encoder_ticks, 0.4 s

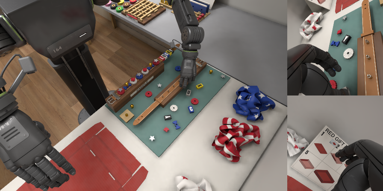R joints 128 48 -110 97 89 -72 49, 571 -220 401, 0 0 -100, 100 0 0, 81, tips 13 -10 103, 18 89 104, 3 89 105, -11 90 102, -24 88 86. L joints 61 70 -77 101 95 -45 -30, 495 280 93, 0 1 -100, -60 80 1, 30, tips 12 -18 104, 20 -61 106, 6 -61 106, -8 -34 55, -18 -33 50. Torso joints 737. Base. Camera 772 -135 723, -46 31 -83, 67 74 -9
3510,2596,801,3148,3058,1233,2600,81,13,-10,103,18,89,104,3,89,105,-11,90,102,-24,88,86,2742,2844,1172,3203,3132,1541,1701,30,12,-18,104,20,-61,106,6,-61,106,-8,-34,55,-18,-33,50,737,0,0,2048

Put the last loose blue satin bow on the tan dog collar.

3510,2596,801,3147,3058,1233,2600,81,13,-10,103,18,89,104,3,89,105,-11,90,102,-24,88,86,2747,2812,1158,3275,2816,1557,2188,30,12,-18,105,20,-61,106,6,-61,105,-8,-34,55,-18,-33,50,737,0,0,2048
